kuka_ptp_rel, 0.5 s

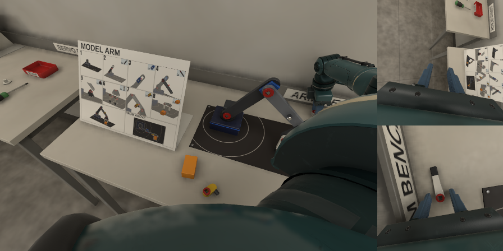R joints 37 76 -51 39 76 -76 -77, 267 -774 19, -23 -19 -95, -64 77 0, 45. L joints 136 82 -102 135 -88 87 -99, 380 300 344, 56 -3 -83, 38 -88 29, 36. Torso joints 414. Base. Head -32 48. Camera 96 -42 520, 57 -35 -74, -53 -85 0

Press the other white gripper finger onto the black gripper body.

R: GRIP(0.0)
